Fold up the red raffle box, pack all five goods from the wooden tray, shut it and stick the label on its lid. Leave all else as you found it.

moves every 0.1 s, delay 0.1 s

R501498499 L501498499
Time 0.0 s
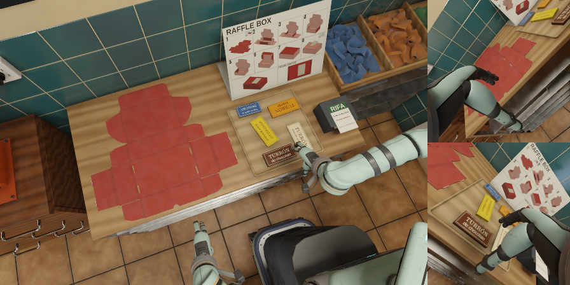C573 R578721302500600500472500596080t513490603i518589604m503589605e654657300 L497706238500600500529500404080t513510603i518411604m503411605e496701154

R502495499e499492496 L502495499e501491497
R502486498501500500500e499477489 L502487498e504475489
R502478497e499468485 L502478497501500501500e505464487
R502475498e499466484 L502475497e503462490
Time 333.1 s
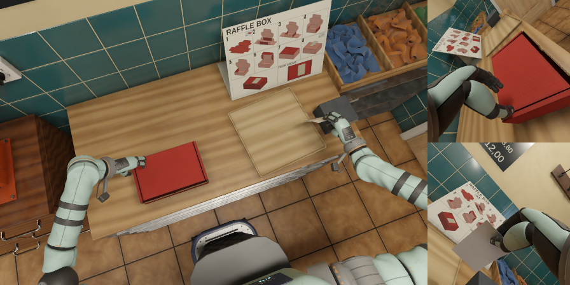C573 R593705333477573564476432569000t513537603i515544604m505544604e657654244 L438721294500600500417500445038t513486604i517435605m504435605e406685213

R449498499
R447498501
R445498502
R444499502
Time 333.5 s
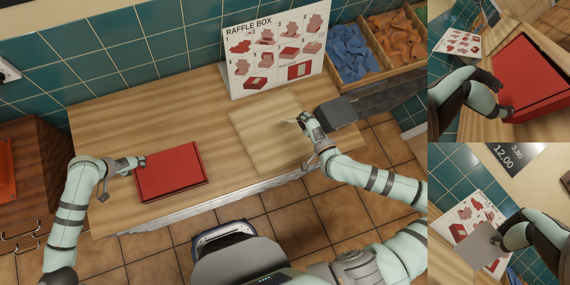C573 R571705333479574564476433570000t513537603i515544604m505544604e651671257 L438720294500600500416500445038t513486604i517435605m504435605e406685213

R444499500
R445498498501499501500
R446497493502499501500
R449497487503500501500e456536521
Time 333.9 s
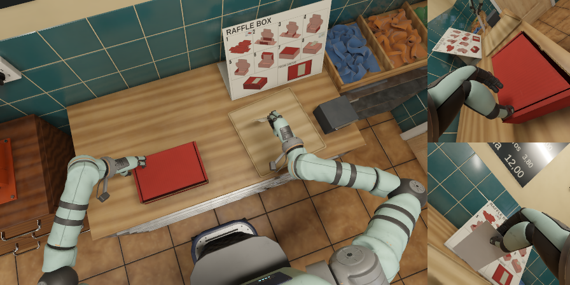C573 R546705333478573564476432569000t513537603i515544604m505544604e634689271 L438720294500600500417500445038t513486604i517435605m504435605e406685213

R450497482504500502500
R451497478504499502500
R451498477504499502500
R451498477504500502500
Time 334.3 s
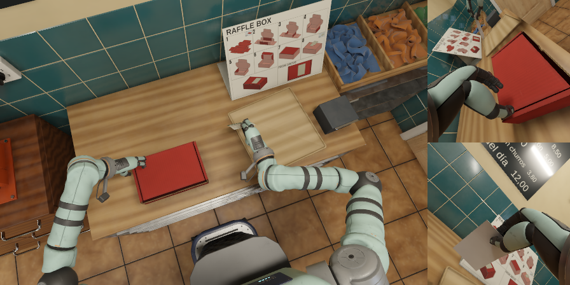C573 R523704325476569568478428565000t513537603i515544604m505544604e614703277 L438720294500600500417500445038t513486604i517435605m504435605e406685213

R452498476505500502500
R453497476505500502500t501519491i501484492
R453497476505499502500
R453499475505499502500
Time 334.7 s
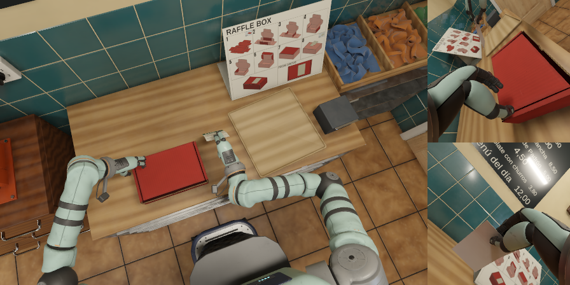C573 R504704316475564573480423561000t513537603i516544604m505544604e596710278 L438721294500600500416500445038t513486604i517435605m504435605e406685213

R454500474505500502500
R455501473505500502500t501519490i499486492
R455503473505499502500
R455504472505499502500
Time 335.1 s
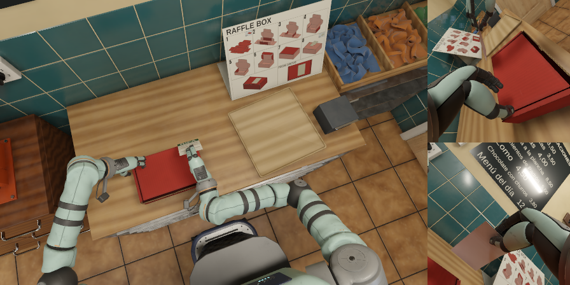C573 R480705303473556578482417553000t513537603i517544604m505544605e568716270 L438721294500600500417500445038t513486604i517435605m504435605e406685213

R456505472505499502500
R460504474505499502500e460491488
R476502484e475490497
R494500495501499501500e492495501
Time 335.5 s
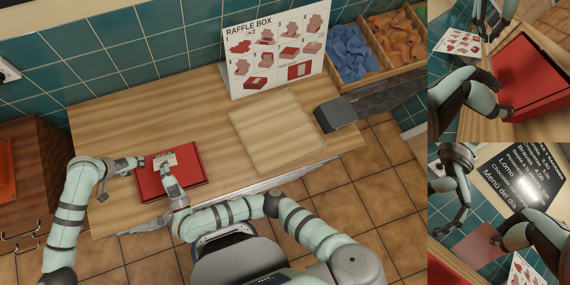C573 R463707293472550582484414547000t513537603i516544604m505544605e552714264 L438721294501600500417500445038t513486604i517435605m504435605e406685213

R502499500
hold
hold
hold
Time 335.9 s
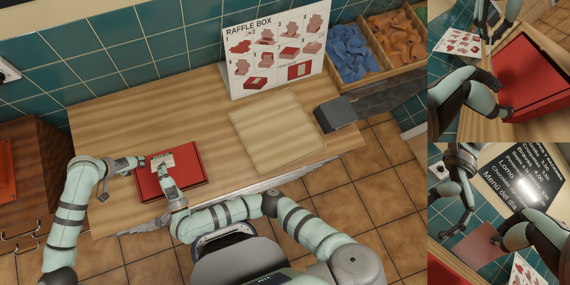C573 R463707293471550582484413547000t513537603i516544604m505544605e552714265 L438720294500600500416500445038t513486604i517435605m504435605e406685213

Ri500485493m499492495
R502499500
hold
hold
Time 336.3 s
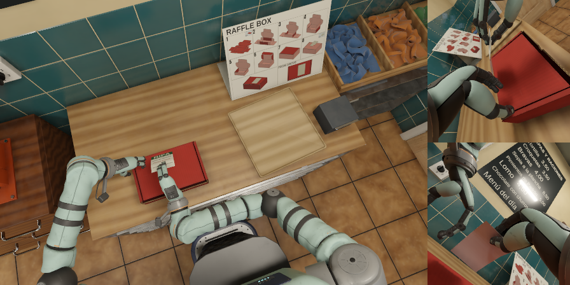C573 R463707294471550582484413547000t513536603i518544604m504544604e553714265 L438721294501600500417500445038t513486604i517435605m504435605e406685213

Ri498487493m500493496
hold
R502503500
R503511501i495492496
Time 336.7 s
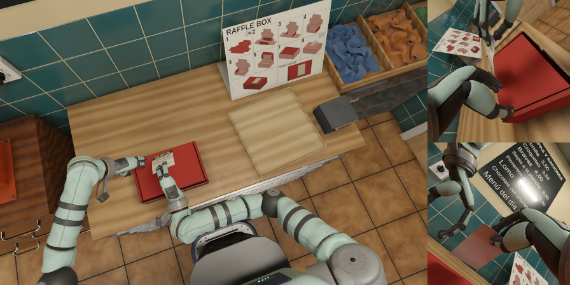C573 R463708294471550582484413547000t512536603i522541603m502545605e553714265 L438720294501600500416500445038t513486604i517435605m504435605e406685213

R503516502t503520490i494494497
R502517501
R503514496t505519491i497488495
R505510490i499485493
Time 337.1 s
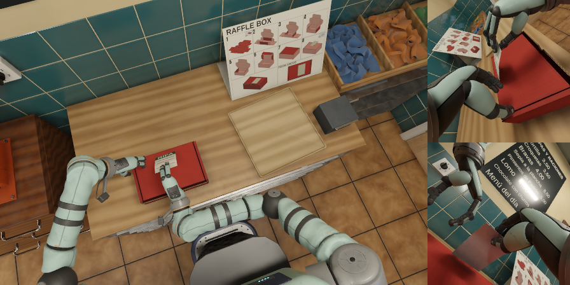C573 R464715294471550582484413547000t511537603i516544604m502545604e554716264 L438721294501600500416500445038t513486604i517435605m504435605e406685213

R506510487 L510500502
R505513488t505519491i501483491 L528503508
R504515490500501500500e500504495 L540505512
R504517492i499485492e500503495 L543506513500499501500
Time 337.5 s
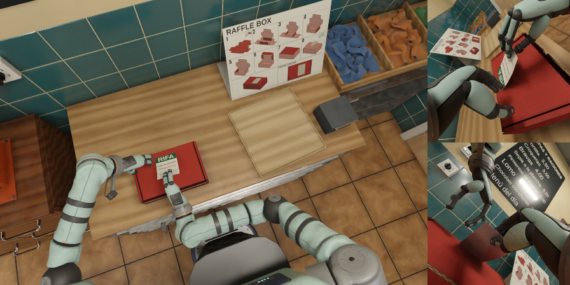C573 R466720289471550582484413547000t513536603i518544604m502544604e555718261 L445722297500600500416500445038t513486604i517435605m504435605e408686215

R504516493e500501497 L537509511
R503514494e498496503 L527514507
R502509496e497495505 L518517504
R501503498e498497503 L511519502
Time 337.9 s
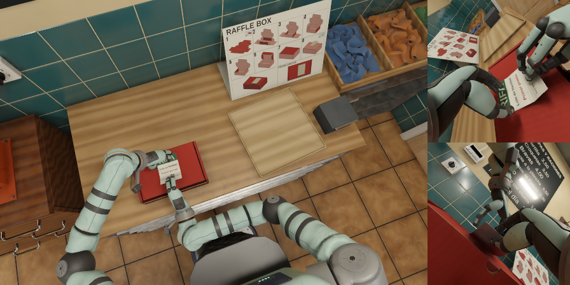C573 R467728287472550582484413547000t513536603i518543604m502544604e555719260 L460728301500600499417499444038t513486604i517435605m504435605e414690223

L506514501
L503506500i500499500
L502506499500500500500m500498501
L501506499i501496500m500497501
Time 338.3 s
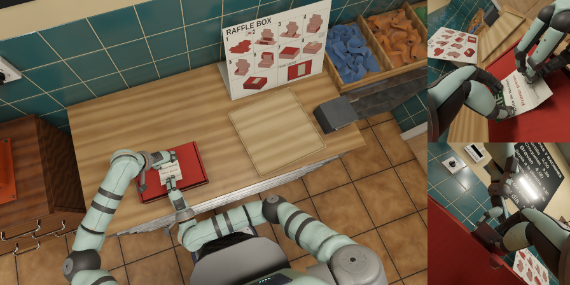C573 R467728287472550582484413547000t513536603i518543604m502544604e554718261 L462731302500600500417500444038t512487604i517437605m504437605e416693224

hold
Rt501500500i500506501m499507500 Li501495500m499496501
Rt499500500i499506501m500507500
Rt500501500i498506500 Li500497501m499495502
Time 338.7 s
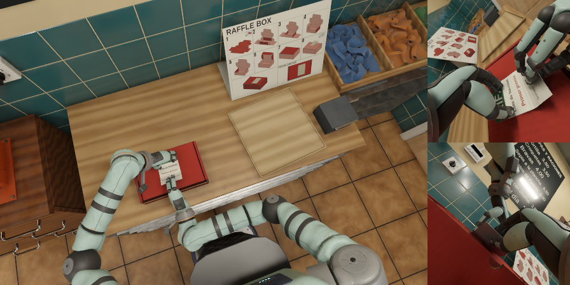C573 R467728287472550582484413547000t513536603i518545605m502546604e554718261 L462731302500600500417500444039t512488604i518434605m504437605e416693224

Rt500501500i499506500m500507499
Ri500506500m499507500 Lm500494502
Ri501508500m499508500
Rt501501499i502509501m498510501 Lt501499501i500499500m500494501
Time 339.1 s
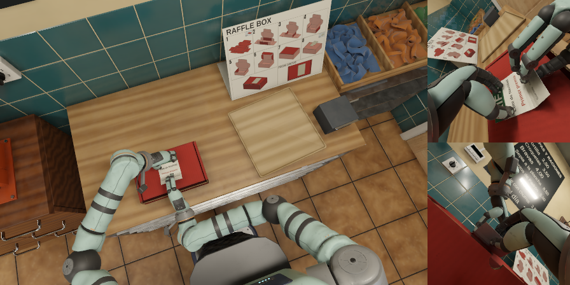C573 R467728286472550582484413547007t512535604i517554605m501556604e554718261 L462731302500600500417500444039t512487604i518434606m503436605e416693223

Ri502510501m498510501 Lm500493501
Ri501511501
Lt502499500i499499500
Rm500501500
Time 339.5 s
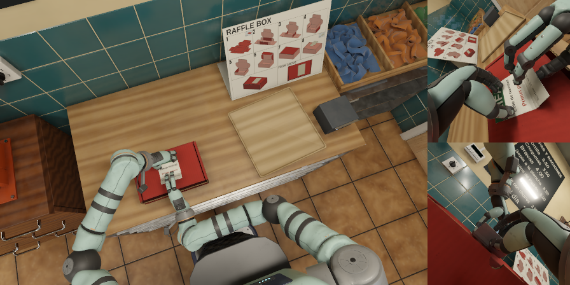C573 R467728287472550582484413547019t512533604i519566606m499565605e554718261 L462731302500600500417500444040t512487605i518434605m503434605e416693224

Li499499500m500495502
Lt502498500
R501497498497500499500
R502495497493500498500
R504494492490500497500 Li499500500
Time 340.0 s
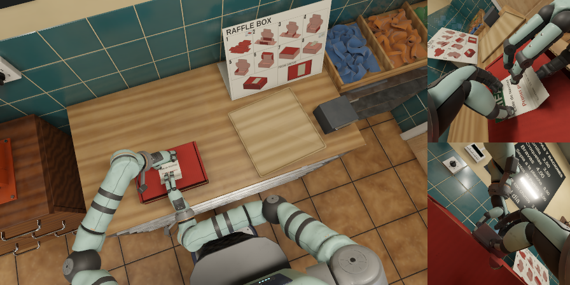C573 R467728286472553580483415550021t512532604i519567606m500566605e555718261 L462731302500600500417500444041t513487605i517434605m503434605e416693223

R506495485488500496500 Li500501500m500495502
R508493479488500496500e502505495
R509491476488500496500e498500499 Lt499497500
R507491479490500497500e497499500
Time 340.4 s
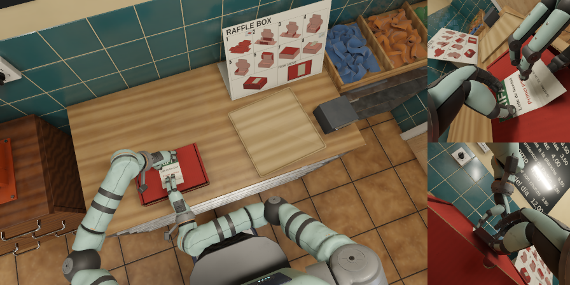C573 R469728282476566571479425563023t513531605i519567606m500566605e556720259 L462731302501600500417501444040t516487605i517435605m504434605e416693223

R503493488495500498500 Lt495497500m499496502
R501495494 Lt494498500
Lt493498500m499498501
Lt492498500
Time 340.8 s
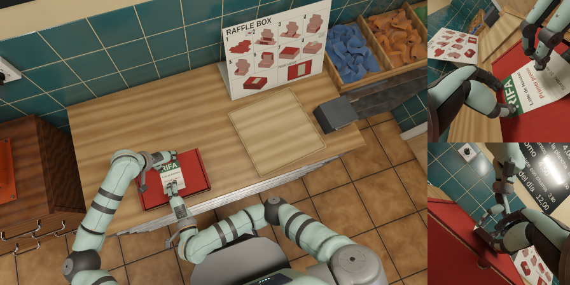C573 R470727277478573565476432569021t513533604i519567606m500566605e555719260 L462731302500600500417500444040t517486605i518435605m504432606e416693223

R501498497t500503499 Lt492498500m499499501
R502500496e500498502 Lt491498500
R502500495e499496505 Lm499500501
R502501495m501501500e498496504
